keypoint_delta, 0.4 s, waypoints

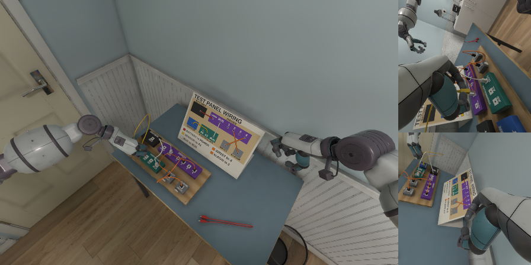R 317 569 316, 0 100 1, -49 0 87, 10, tips 24 36 133, 26 80 135, 9 54 93. L -244 758 474, 41 81 41, -81 11 57, 0, tips 23 -43 133, 28 -67 135, 9 -56 78. Base. Camera 910, 3 80 61, 100 -3 0

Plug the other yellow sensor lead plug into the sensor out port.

R500500500502500496498500504t500500500i500500500m500500501 L493542501548477493540477485t504481490i503517489m500500500 B500500500
